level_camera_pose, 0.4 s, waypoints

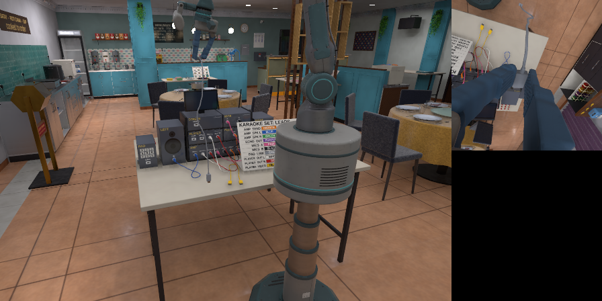R -120 39 1185, -22 97 10, -93 -18 -32, 18. Base. Camera 1511, 0 36 93, 100 1 0
R470510546478597510407482468018 B500500500

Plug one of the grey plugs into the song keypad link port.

R471510546478597510407482468000
